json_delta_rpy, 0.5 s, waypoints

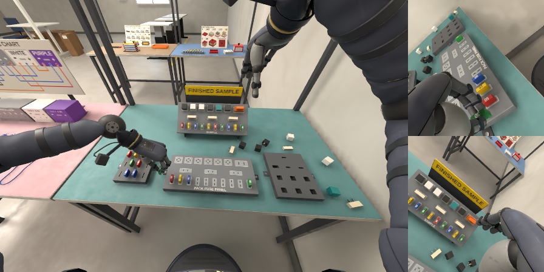R 494 -124 399, 0 0 -100, 100 0 0, 96, tips 15 -12 123, 21 106 124, 4 106 125, -13 107 122, -28 104 102. L 415 172 94, -1 -1 -100, 9 100 -1, 5, tips 15 -38 124, 23 -58 125, 6 -57 125, -10 -43 56, -22 -42 51. Base. Head 0 45. Camera 131 0 557, 71 0 -71, 0 -100 0

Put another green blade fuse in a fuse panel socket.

{"right": {"position": {"x": -0.1, "y": 0.4, "z": 0.3}, "thumb": {"thumb_x": 0.0, "thumb_y": 0.1, "thumb_z": 0.0}}, "left": {"position": {"x": -12.8, "y": -104.3, "z": -1.8}, "rotation": {"roll": -0.2, "pitch": -0.1, "yaw": 0.1}, "grip": 0.00, "thumb": {"thumb_x": 1.1, "thumb_y": -10.2, "thumb_z": -3.2}, "index": {"index_x": -0.3, "index_y": 4.3, "index_z": -1.4}, "middle": {"middle_x": -0.6, "middle_y": 4.8, "middle_z": -2.3}, "ring": {"ring_x": -0.2, "ring_y": 0.5, "ring_z": 0.0}, "little": {"little_x": 0.3, "little_y": 0.0, "little_z": 0.0}}}
